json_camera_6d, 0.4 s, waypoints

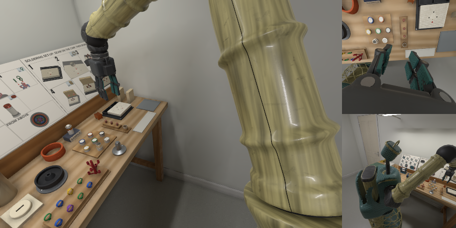R -270 -94 702, 0 81 58, 65 -44 62, 46. Base. Head -26 35. Camera 568, 0 -81 -58
{"arm": {"position": [-0.270, -0.094, 0.702], "rotation": [-0.761, -0.378, 0.528, 0.649, -0.442, 0.619], "gripper": 0.046}, "base": [0.000, 0.000, 0.000], "head": [-0.451, 0.618]}

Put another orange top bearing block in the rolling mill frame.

{"arm": {"position": [-0.269, -0.094, 0.702], "rotation": [-0.764, -0.376, 0.524, 0.645, -0.445, 0.621], "gripper": 0.046}, "base": [0.008, 0.000, 0.096], "head": [-0.449, 0.618]}
